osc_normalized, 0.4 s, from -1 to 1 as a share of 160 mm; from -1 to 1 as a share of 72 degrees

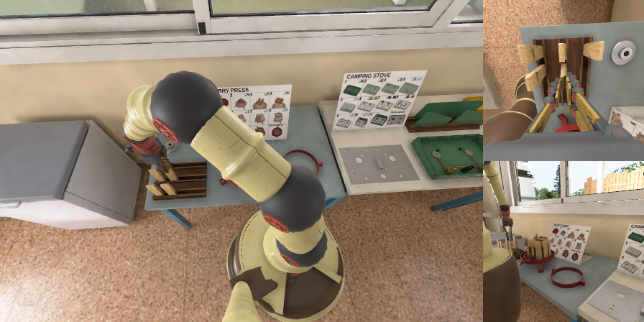R 523 337 913, 0 0 -100, 95 -31 0, 10. Base. Camera 37 172 1706, 44 -18 -88, -38 -93 0

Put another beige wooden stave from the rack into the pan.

[-0.008, -0.081, 0.356, 0.002, 0.000, 0.064, 1.00, 0.000, 0.000, 0.000]
